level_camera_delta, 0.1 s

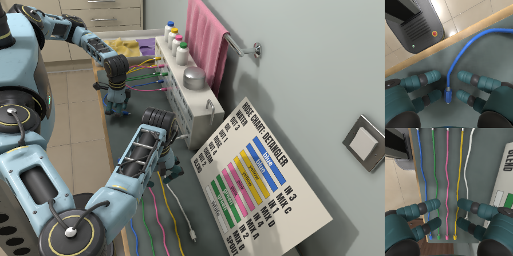R -28 683 481, 0 100 0, 94 0 34, 24, tips 19 -20 109, 19 20 109, -19 20 109, -19 -20 109. L -212 796 875, -4 100 1, 14 0 99, 24, tips 19 20 109, 19 -20 109, -19 -20 109, -19 20 109. Base. Camera 1590, 7 69 72, 99 -10 0

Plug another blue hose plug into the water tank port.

R500500500t500500500i500501499m500500500r500499499 L500505500500500500499t500500500i500500500m500500500r500501500 B500500500
